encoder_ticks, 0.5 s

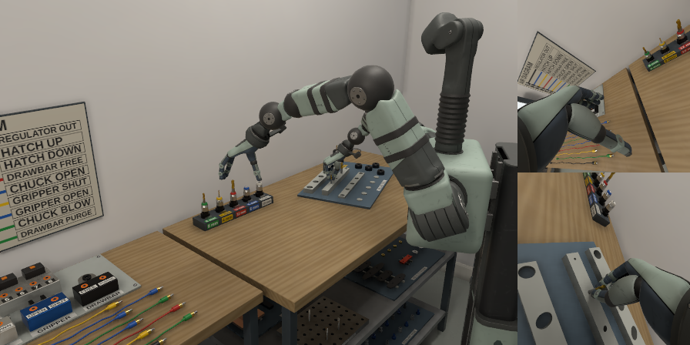R joints 117 44 -53 62 -68 -11 -31, 439 -589 918, -1 0 -100, 97 25 -1, 0, tips 13 32 105, 14 46 106, 6 37 61, -8 34 55. L joints 153 1 31 91 32 -25 0, 570 72 1155, 0 0 -100, -100 0 0, 81, tips 13 10 103, 18 -89 104, 3 -89 105, -11 -90 102. Torso joints 742. Base. Camera 144 1107 1579, 32 -88 -35, -94 -33 -3
3379,2550,1444,2755,1276,1925,1695,0,13,32,105,14,46,106,6,37,61,-8,34,55,3793,2058,2406,3084,2407,1759,2045,81,13,10,103,18,-89,104,3,-89,105,-11,-90,102,742,0,0,2048

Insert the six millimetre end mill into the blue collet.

3402,2541,1424,2764,1269,1917,1700,0,14,39,103,15,40,104,6,37,57,-8,35,51,3793,2058,2406,3084,2407,1759,2045,81,13,10,103,18,-89,104,3,-89,105,-11,-90,102,742,0,0,2048
